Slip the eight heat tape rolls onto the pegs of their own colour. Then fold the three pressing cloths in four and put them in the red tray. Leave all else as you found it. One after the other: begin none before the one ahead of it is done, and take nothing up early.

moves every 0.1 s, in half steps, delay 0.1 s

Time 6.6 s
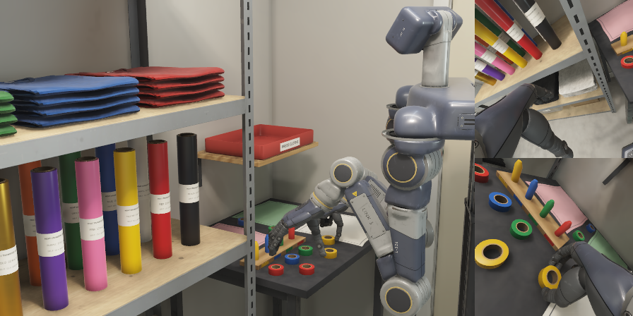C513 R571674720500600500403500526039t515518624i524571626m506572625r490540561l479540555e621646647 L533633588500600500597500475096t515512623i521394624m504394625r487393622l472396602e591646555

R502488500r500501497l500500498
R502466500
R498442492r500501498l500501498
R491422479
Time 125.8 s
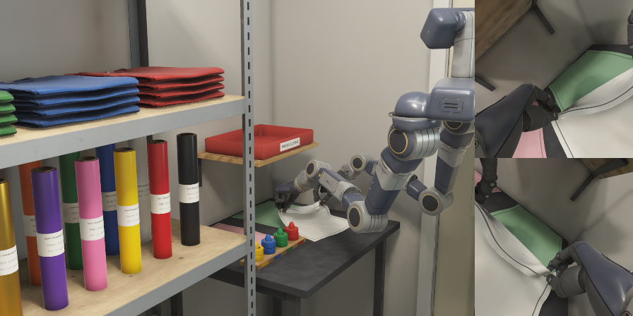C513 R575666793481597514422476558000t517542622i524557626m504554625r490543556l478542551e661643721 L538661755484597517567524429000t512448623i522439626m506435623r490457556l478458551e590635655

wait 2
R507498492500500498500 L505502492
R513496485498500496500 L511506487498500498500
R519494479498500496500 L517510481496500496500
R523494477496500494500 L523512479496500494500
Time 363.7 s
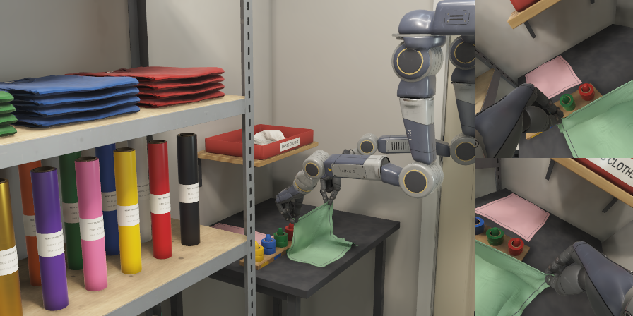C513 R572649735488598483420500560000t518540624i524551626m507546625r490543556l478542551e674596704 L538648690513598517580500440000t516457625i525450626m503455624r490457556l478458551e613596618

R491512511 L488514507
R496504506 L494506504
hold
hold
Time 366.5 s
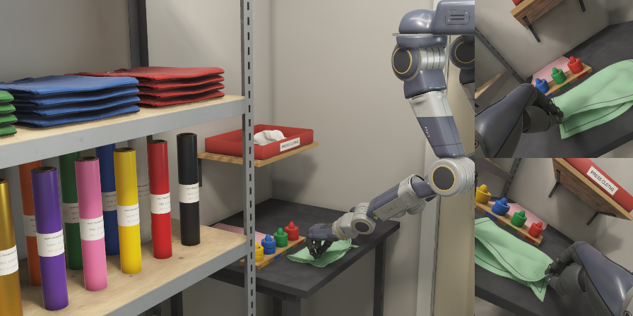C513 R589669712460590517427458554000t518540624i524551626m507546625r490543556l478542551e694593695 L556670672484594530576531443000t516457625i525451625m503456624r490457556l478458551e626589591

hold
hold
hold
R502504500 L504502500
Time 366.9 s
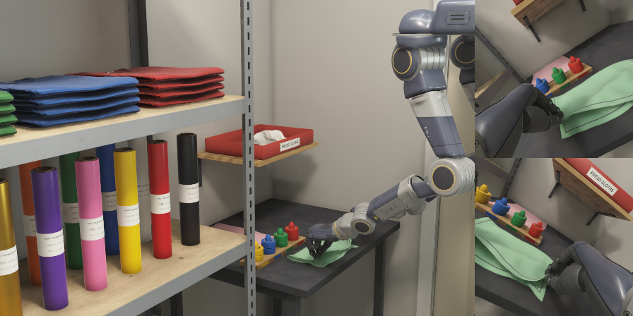C513 R589669713460590517427458554000t518540624i524551626m507546625r490543556l478542551e694593695 L556670672484594530576531443000t516457625i525451625m503456624r490457556l478458551e626589592

R504508498 L506506498
R504514498 L506510496
R504518496 L506512494
R504520496 L506510494
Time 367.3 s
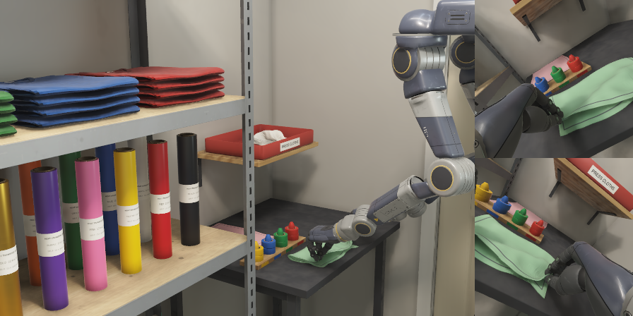C513 R589672712460590517427458554000t518540624i524551626m507546625r490543556l478542551e693593696 L557672672484594530576531443000t516457625i525451625m503456624r490457556l478458551e625589591

R504520498 L506510494
R504516498 L506510496
R502510498 L504508498
hold
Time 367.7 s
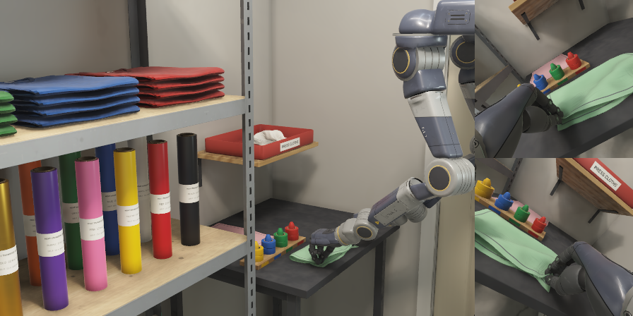C513 R590675712460590517428457554000t518540624i524551626m507546625r490543556l478542551e691594698 L558674671484594530576531443000t516457625i525451625m503456624r490457556l478458551e624589590

R502508498
L500500500
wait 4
L498502500
hold
hold
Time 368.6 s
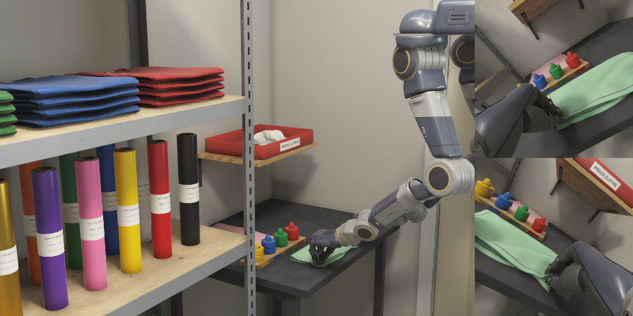C513 R590675712460590517428457554000t518540624i524551626m507546625r490543556l478542551e691594698 L558674671484594530576531443000t516457625i525451625m503456624r490457556l478458551e623589590

hold
R504506500
R506506504
R508508507
R511508511
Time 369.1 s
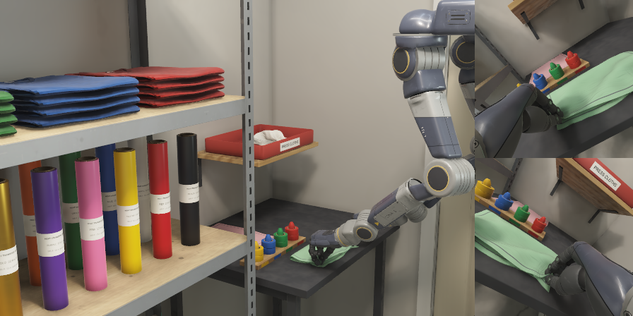C513 R590675712460590517427457554000t518540624i524551626m507546625r490543556l478542551e691594697 L558674671484594530576531443000t516457625i525451625m503456624r490457556l478458551e623589590

R515506515
R515506515
R513508517
R513508517
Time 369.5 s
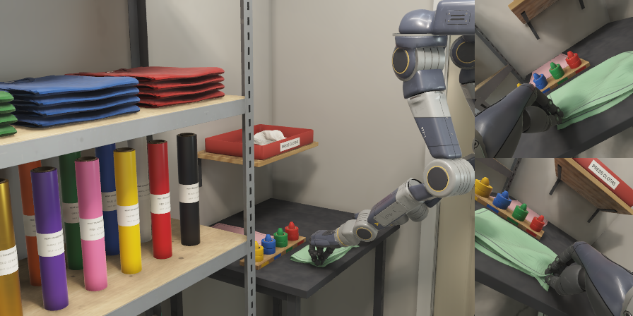C513 R591675714460590517427457554000t518540624i524551626m507546625r490543556l478542551e693593697 L558674671484594530576531443000t516457625i525451625m503456624r490457556l478458551e623589590

R513506517
R511506515
R509506513
R509504513
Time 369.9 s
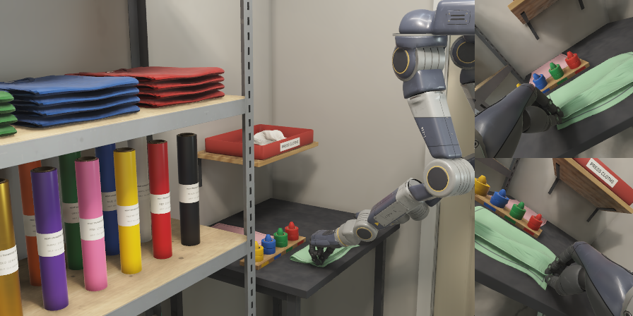C513 R592675716460590516427458554000t519541624i524551626m507546625r490543556l478542551e694593696 L558674671484594530576531443000t516457625i525450625m503456624r490457556l478458551e623589590

hold
hold
hold
hold
hold
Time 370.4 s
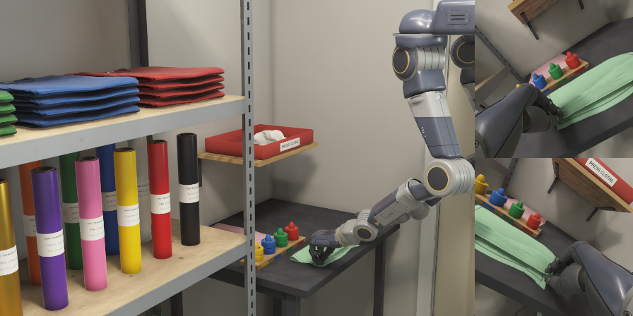C513 R593675717460590516427458554000t520541624i525552626m507545625r490543556l478542551e694593696 L558674671484594530576531443000t516457625i525450626m503456624r490457556l478458551e623589590

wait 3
R506502504500502498500 L500498496498498500500
R506500502498502494500 L502496496498498498500
R508496498495502490500 L502496496498500498500
R510492493493500490500 L504496496498500498500
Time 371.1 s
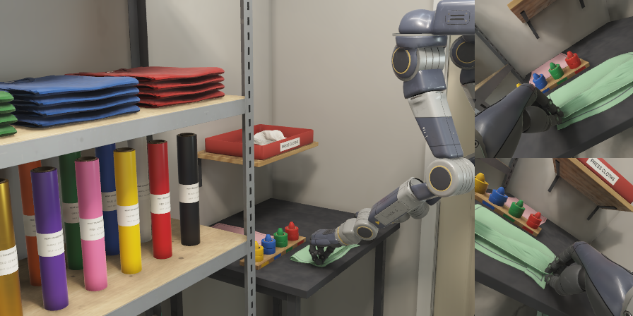C513 R593675716463592515426462555000t520541624i525552626m507545625r490543556l478542551e695592695 L558674671485595529577530443000t516457625i525450626m503456624r490457556l478458551e625589591

R507492492496500494500 L504496496498500498500
R506492496498500496500 L502498496498500498500
hold
hold
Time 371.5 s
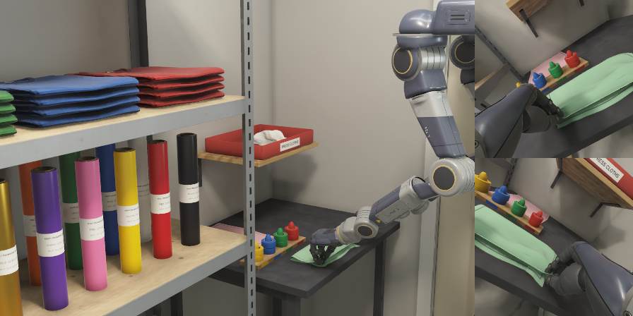C513 R594674715466593512425465556000t520541624i525552626m507545625r490543556l478542551e696592692 L559674671486595528577528443000t516457625i525450625m503456624r490457556l478458551e627589592

hold
R504496502498500498500t497514494i497490496m498496497r500500501 L502494498498500498500t500483493i496508496m502504497r500500501l500500501
R506490502496500496500t496503498i499499499m499506500r500499502l500500502 L504488496t499496497i498498499m503494500r500500503l500500503
R508486502496500494500t496491500i500512501m500517501r500499505l501497505e506492466 L506482494498500498500t499510499i501488500m502484501r500502507l501501505
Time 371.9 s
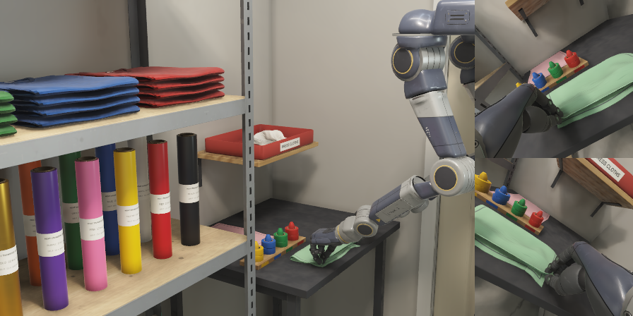C513 R595673715468594511424468556000t519541624i525553626m506546624r490543557l478542552e697591691 L559672670487595527577526443000t516458625i524450625m505454624r490457557l478458552e629589592

R510482501494500494500t496486501i500514500m501518501r500498505l501497507e508490459 L507480492498500496500t499515499i501485501m501482501r500502508l501502504
R510480499492500496500t497485501i499514500m500516501e508488459 L508478494498500496500t498515499i500484499m501482501l500501503
R510478497492498498500t499493500i499505498m500507500r500500502l500500504e506486462 L508478496498500496500t499508500i499491499m501491501r500501503
R510482499492498498500i499500499r500500502l500500502e506488472 L504478498498500496500i499498499m500497500r500500502l500500502
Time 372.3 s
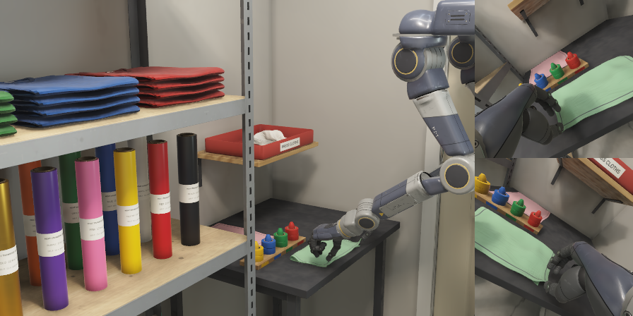C513 R597669715471595505423473558025t515527624i524568626m506566625r490541562l479539558e698589682 L561668669490596525578523442025t515473624i524433626m506433625r490460565l478460557e635587594

R508484502492498500500r500500502e507492486 L504482498m500501500r500500501
R506488502494498500500r500500502e510496501 L504488498498500498500
R506492500r500500502e513500511 L506492500l501500501
R504496500e509500511
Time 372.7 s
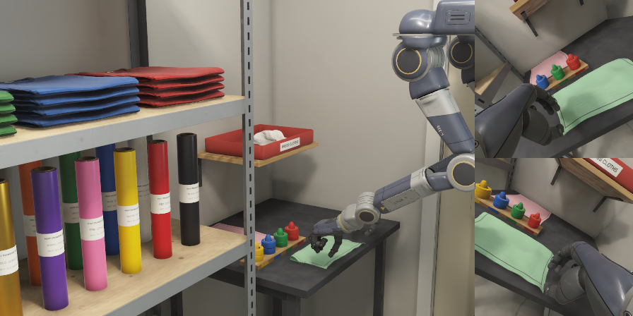C513 R598666715471596501422476558024t515527624i523566625m506566625r490541565l479539560e700588681 L561665668491597524579521442024t515473624i524434625m506433625r490460566l478460558e639587596

R502498500498500500500r500499501e502500504
Ll500501501
hold
hold
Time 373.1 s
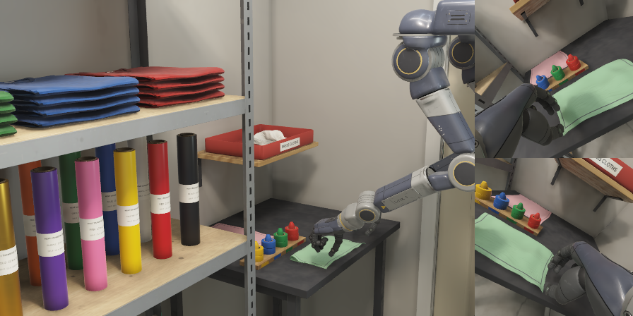C513 R599666715471596500422476558024t515527624i523566625m506566625r490540566l479539560e701588682 L562665668491597524579521442024t515473624i524434625m506434625r490460566l478461559e639586596

hold
hold
R506498508496500500500t500491500i500509500m500509500 L503496520498500498500t500502500i500498500m500498500
R511494517490498501500t500488500i500513500m500513500 L505492544496500496500
R512490525486496503500 L504484560494500494500
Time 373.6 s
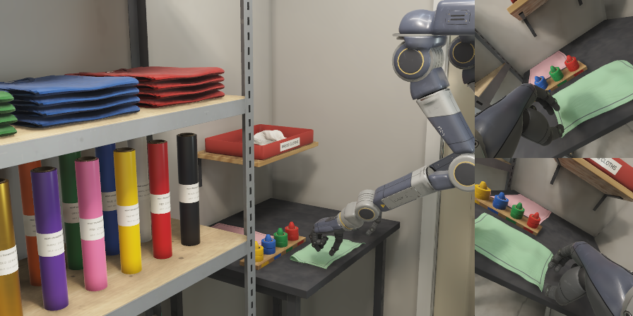C513 R600666716470595497422478559039t515520624i523574626m506574625r490540566l479539560e703588687 L562664673493597522579519442027t515474624i524432625m506432625r490460566l478461559e641587602

R514490529484496503500 L506478568492500495500
R514488529482498503500t500498500 L507478574492500495500
R514488527480498503500 L513484575492500495500
R512488529480496503500 L515490577492500495500e494504559
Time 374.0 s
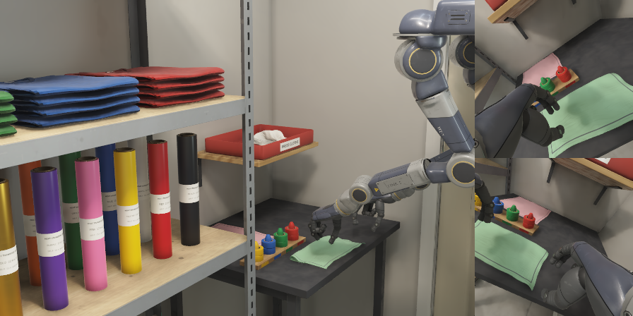C513 R603663722468593483421484560049t515515624i523579625m506579625r490540566l479539560e710587705 L564661688497599515579512440028t515475624i524432625m506432625r490460566l478461559e643588618

R510492531480496503500 L517496583492498495500e488504559
R506498532480498503500 L517502587492500496500e486502567
R501500512500502500500 L497498480502500502500e505498484
Le509500451
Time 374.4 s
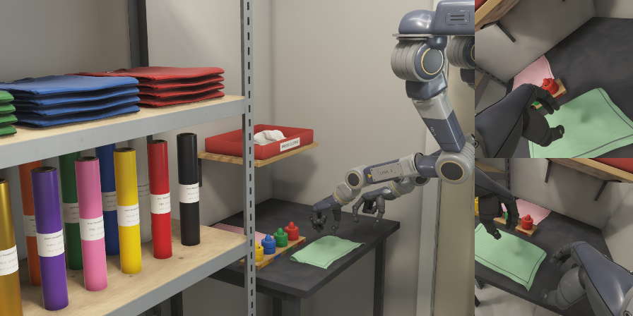C513 R603662725467592479421486560050t515514624i523579625m506579625r490540566l479539560e711586712 L567661699500599511580506441028t515475624i524432625m506432625r490460566l478461559e642589626

hold
R502498504
hold
hold
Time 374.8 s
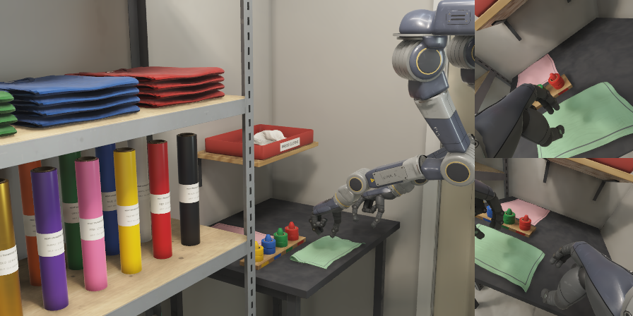C513 R603662725467592479421486560050t515514624i523579625m506579625r490540566l479539560e711586713 L566660694499599513580509441028t515475624i524432625m506432625r490460566l478461559e642589622

Re499502484
hold
Re498504474
hold
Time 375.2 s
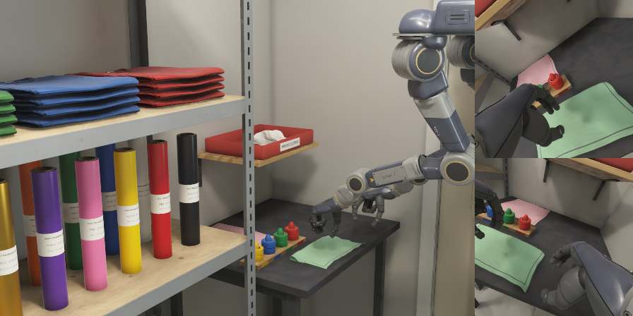C513 R603662726467592479421486560050t515514624i523579625m506579625r490540566l479539560e710586709 L566660695499599513580509441028t515475624i524432625m506432625r490460566l478461559e642589622

Re496504474
Re494504472
Re494504472
hold
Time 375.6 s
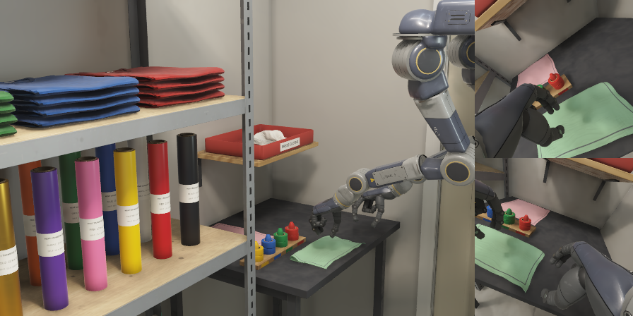C513 R603662725467592479421486560050t515514624i523579625m506579625r490540566l479539560e709587704 L565660694499599513580509441028t515475624i524432625m506432625r490460566l478461559e642589622

hold
hold
hold
R502500500500502498500
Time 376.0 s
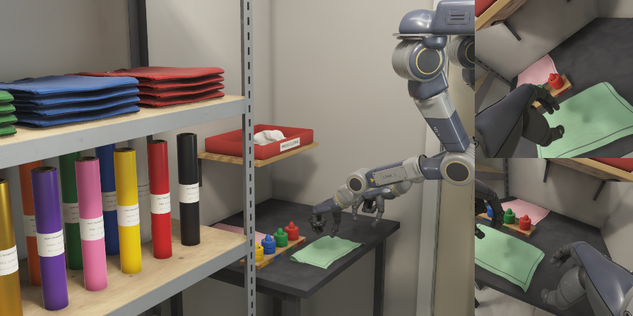C513 R603662725467592479421486560050t515514624i523579625m506579625r490540566l479539560e709587703 L566660694499599513580509441028t515475624i524432625m506432625r490460566l478461559e642589622

R504500504498504496500
R504500506496506494500e493504480
R504498508494508492500e488506473
R505496510490508493500e486506469
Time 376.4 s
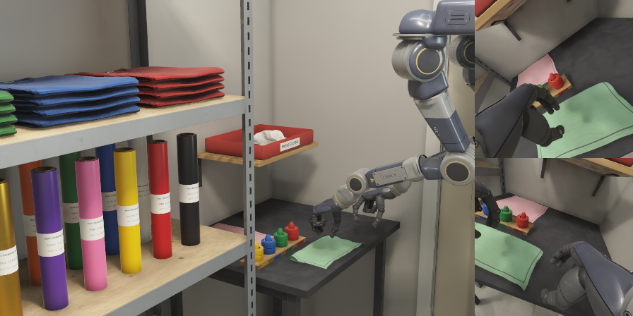C513 R604662727470593477423491564050t515514624i523579625m506579625r490540566l479539560e708588699 L566660694499599513580509441028t515475624i524432625m506432625r490460566l478461559e642589622

R507492510487506491500e482506467
R507488510485506491500e478506463
R502482508484506495500e474506464
R499476510484504497500e468508466
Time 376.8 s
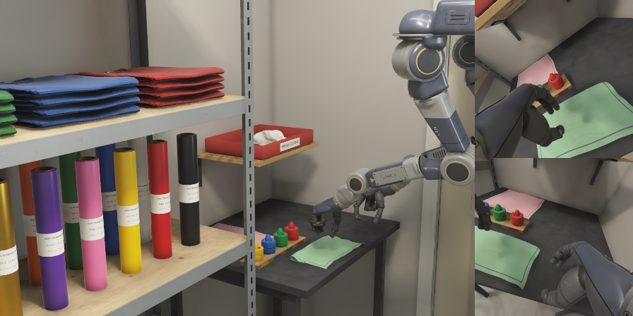C513 R605660729474591468427502568050t515514624i523579625m506579625r490540566l479539560e703589692 L566660694499599513580509441028t515475624i524432625m506432625r490460566l478461559e642589622

R497470510484500499500e466508468
R497464510484498505500e464508472
R495458512485496509500e464506476
R495454514489494511500e463506482
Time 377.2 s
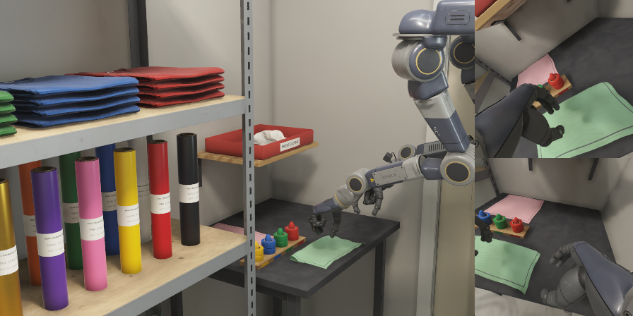C513 R604652731472586457426508566050t515514624i523579625m506579625r490540566l479539560e695591686 L565660694499599513580509441028t515475624i524432625m506432625r490460566l478461559e642589622

R495452516491492513500e465506486
R499454514493492512500e467506490
R499458514497492512500e472506494
R501464512499494512500e478504495
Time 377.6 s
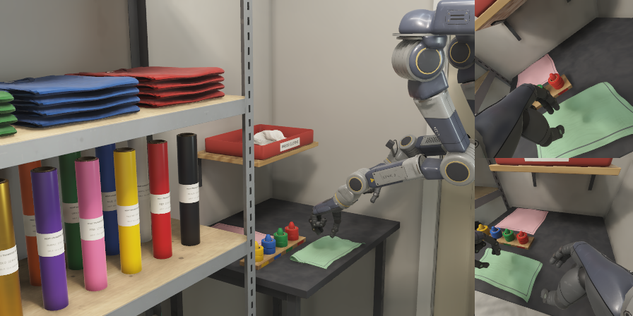C513 R603642734466581452421504562050t515514624i523579625m506579625r490540566l479539560e688592683 L565660694499599513580509441028t515475624i524432625m506432625r490460566l478461559e642589622

R503472510499496510500e484502497
R502480506498496506500e490502501
R500490502500498504500e494502500
hold
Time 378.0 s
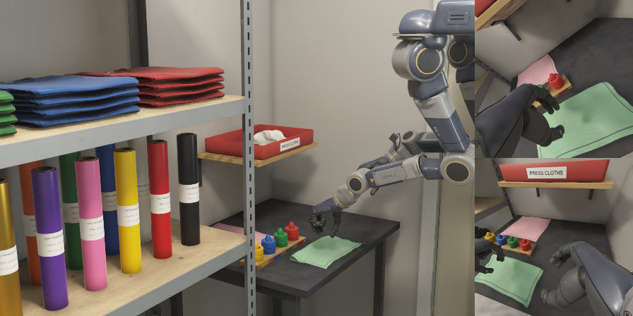C513 R603638736463579451420500559050t515514624i523579625m506579625r490540566l479539560e686592683 L566660694499599513580509441028t515475624i524432625m506432625r490460566l478461559e642589622

hold
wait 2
L502502496500502500500
L504504494498502500500
L503508490496502498500e491504491
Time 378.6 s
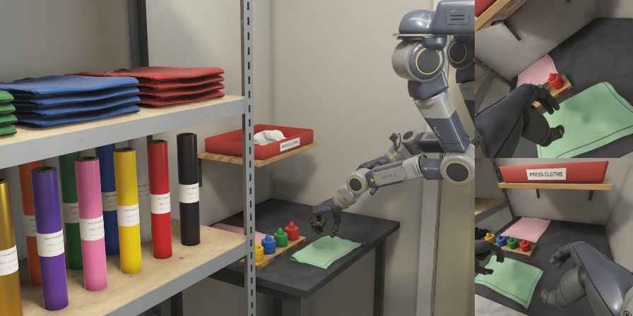C513 R603638736463579451420500560050t515514624i523579625m506579625r490540566l479539560e686592683 L566661694499599513580509440028t515475624i524432625m506432625r490460566l478461559e642589622

L503512486494504496500e485506483
L501514482492504498500e481508477
L501514480492504498500e478510475
L497514480490504499500e472512476
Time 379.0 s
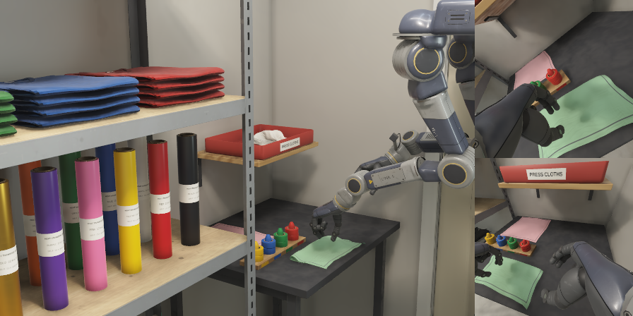C513 R603638736463579451420500560050t515514624i523579625m506579625r490540566l479539560e686592683 L566663691500600507578504438028t515475624i524432625m506432625r490460566l478461559e638591617

L493512482488504497500e464512476
L487510485488504499500e458512477
L483506491488504501500e457512481
L480500497490504501500e453512485
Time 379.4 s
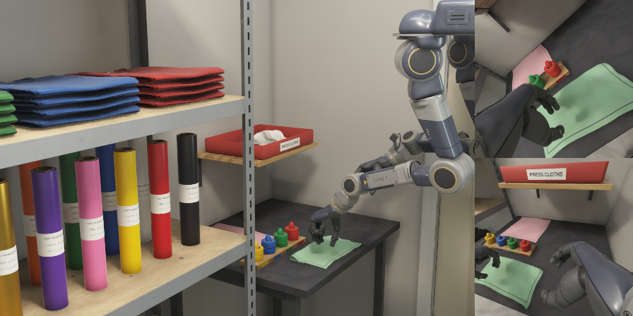C513 R603638736463579451420500560050t515514624i523579625m506579625r490540566l479539560e686592683 L564666687502600499576498435028t515475624i524432625m506432625r490460566l478461559e630593613

L478494505490502503500e449510491
L479488515492500502500e448510497
L480484525494500502500e448508505
L480478537494500504500e451508513
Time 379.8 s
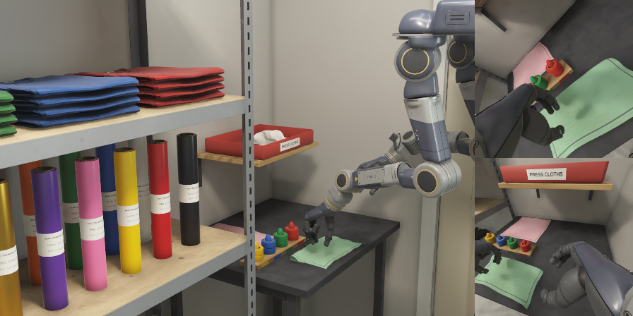C513 R603638736463579451420500560050t515514624i523579625m506579625r490540566l479539560e686592683 L559665689500600492576495435028t515475624i524432625m506432625r490460566l478461559e619595612

L485472547496498504500e453506521
L493468553500496504500e458504527
L502464558502496504500e466502530
L512462563504498502500e472500536
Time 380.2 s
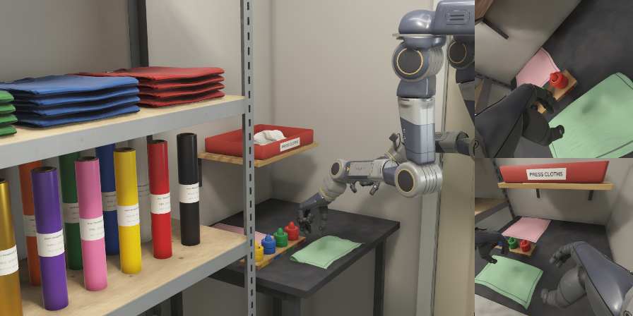C513 R603638736463579451420500560050t515514624i523579625m506579625r490540566l479539560e686592683 L556659700497600491577496436028t515475624i524432625m506432625r490460566l478461559e610596618

L520462567504498502500e478498539
L526464565506496500500e482498539
L534464560506496500500e488498539
L535466554506498500500e496498536
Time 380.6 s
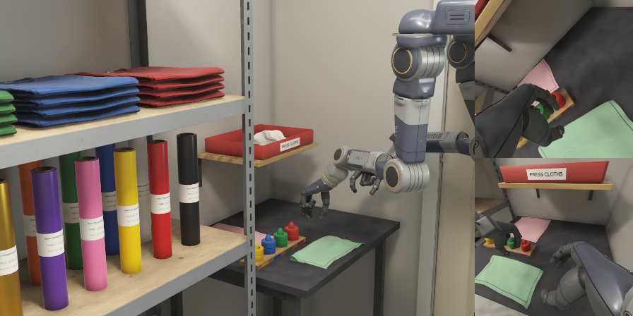C513 R603638736463579451420500560050t515514624i523579625m506579625r490540566l479539560e686592683 L561651714497600494579499438028t515475624i524432625m506432625r490460566l478461559e606596626

L537470550506498498500e500496534
R502498498 L537474542506498496500e502496532
L534476534504498498500e504496526
L528482526504498498500e503496522
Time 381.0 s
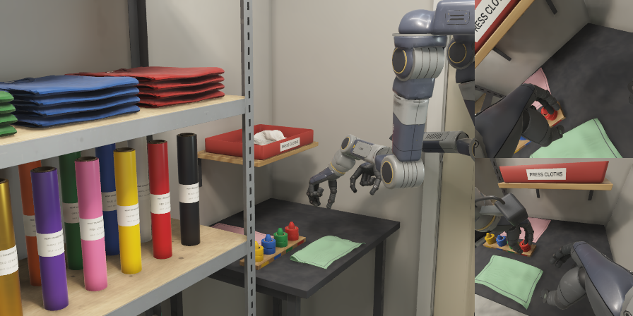C513 R603638736463579451420500560050t515514624i523579625m506579625r490540566l479539560e686592683 L569645725499600498580500440028t515475624i524432625m506432625r490460566l478461559e607595633

L521486521
L515490511502500498500
L508494504
hold
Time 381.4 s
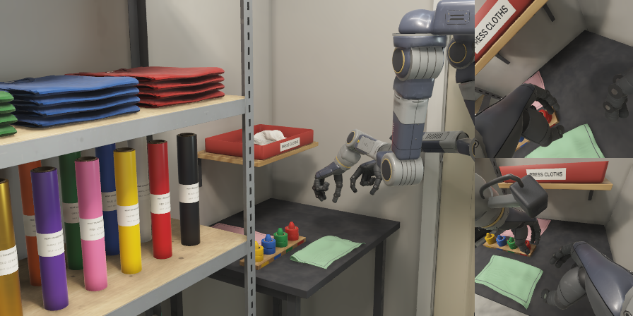C513 R603638736463579451420500560050t515514624i523579625m506579625r490540566l479539560e686592683 L573642729500600500580500440028t515475624i524432625m506432625r490460566l478461559e607595635

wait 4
L502498498
hold
hold
hold
R502502498 L502502498
R502514498e500516502 L502514498e502516500
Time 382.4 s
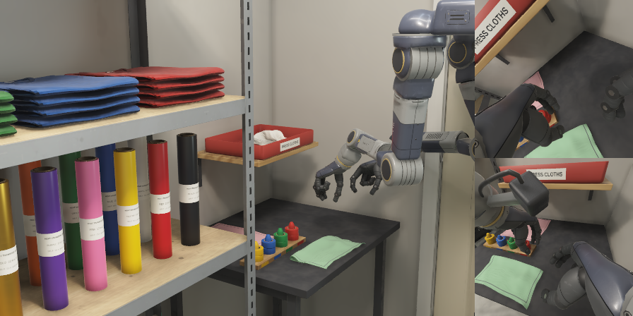C513 R603638736463579451420500560050t515514624i523579625m506579625r490540566l479539560e686592683 L573642729500600500580500440028t515475624i524432625m506432625r490460566l478461559e607595635

R500530498e500534502 L500530498e502534502
R500544498e498544502 L500544498e502544500
R500552500e498544502 L500550498e500542500
R502550500e498542502 L502550498e500542500
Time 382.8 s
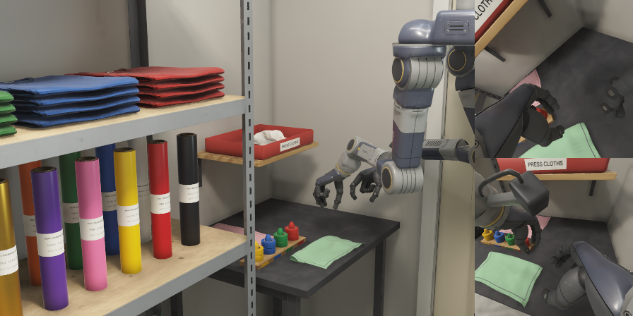C513 R603647736463579451420500560050t515514624i523579625m506579625r490540566l479539560e686600683 L573651729500600500580500440028t515475624i524432625m506432625r490460566l478461559e607603635

R502540498e500542502 L500542498e500542500
R502538498e500542500 L500538498e500542500
R502542498e500542500 L500540498e500542500
R502542498e498542502 L502542498e500542500
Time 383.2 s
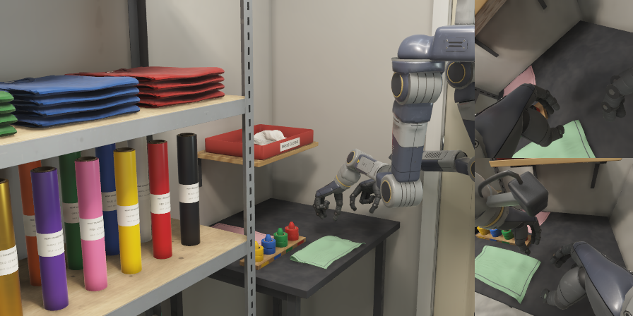C513 R603657736463579451420500560050t515514624i523579625m506579625r490540566l479539560e686610683 L573661729500600500580500440028t515475624i524432625m506432625r490460566l478461559e608612635

R500538498e500542500 L502538498e500542500
R500526498e500542500 L502526498e500542502
R500512498 L500512498e500524502
Le498506502
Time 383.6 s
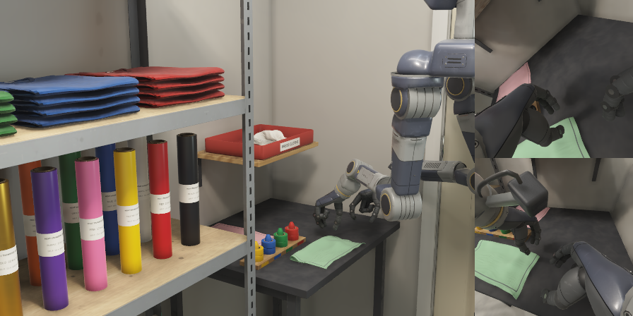C513 R603663736463579451420500560050t515514624i523579625m506579625r490540566l479539560e686617683 L573667729500600500580500440028t515475624i524432625m506432625r490460566l478461559e608620635

hold
R502500498
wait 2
L502506498
L504514498
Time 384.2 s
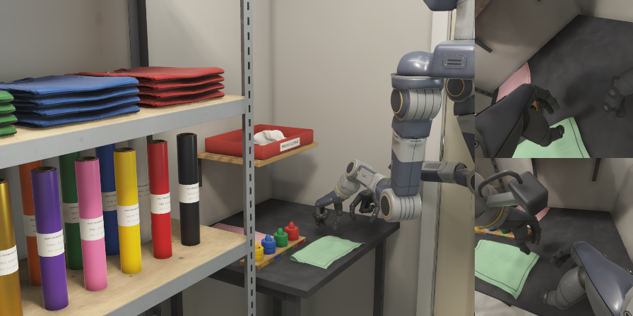C513 R603663736463579451420500560050t515514624i523579625m506579625r490540566l479539560e686617683 L573667729500600500580500440028t515475624i524432625m506432625r490460566l478461559e607620635

L506520498
L506524498
L504528498
L504528500
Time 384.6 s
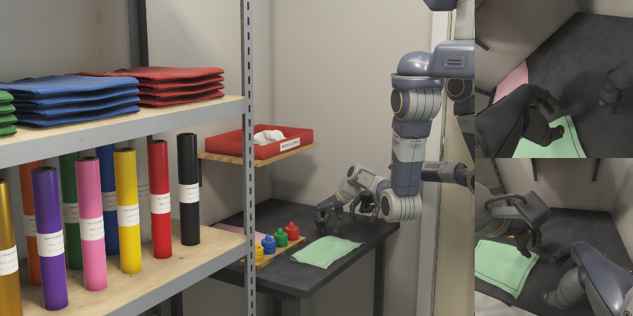C513 R603663736463579451420500560050t515514624i523579625m506579625r490540566l479539560e686617683 L574672729500600500580500440028t515475624i524432625m506432625r490460566l478461559e607620634

L502520500
L502512500
L502506498
Lt501499500
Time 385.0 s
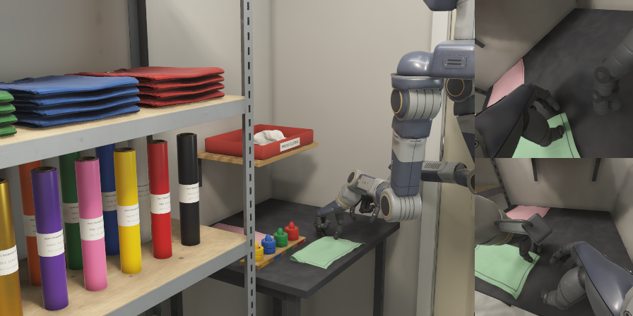C513 R603663736463579451420500560050t515514624i523579625m506579625r490540566l479539560e686617683 L574676729500600500580500440029t514475624i524432625m506432625r490460566l478461559e607620635

hold
hold
Lt501495500i500504500m500505500
hold
L502504496i500504500m500505500
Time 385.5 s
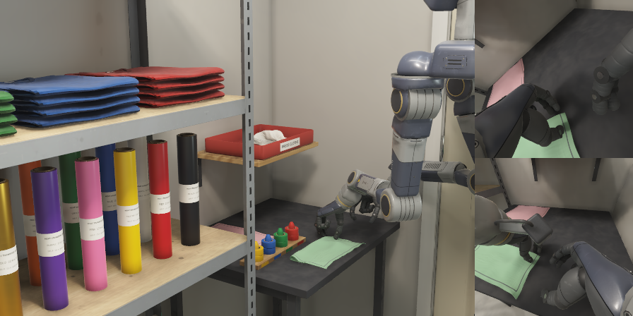C513 R603663736463579451420500560050t515514624i523579625m506579625r490540566l479539560e686617683 L574676729500600500580499440024t514474625i524435625m506435625r490460566l478461559e607620635

Lt501499500i500504500m500505500
Li500504500m500505500
Li500504500m500505500
Li500504500m500505500
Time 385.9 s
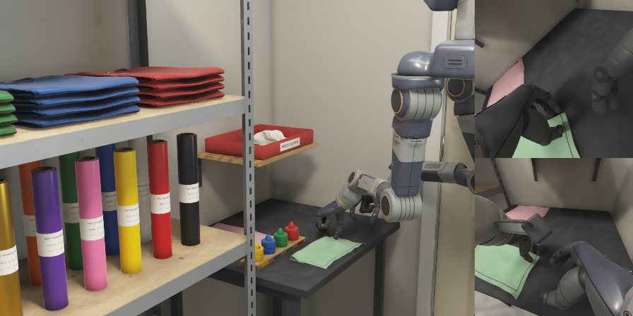C513 R603663736463579451420500560050t515514624i523579625m506579625r490540566l479539560e686617683 L574676729500600500580500440019t514474625i524440625m506441625r490460566l478461559e607620635

Li500504500m500505500
Li500505500m500505500
Li500505500m500506500
Li500505500m500506500
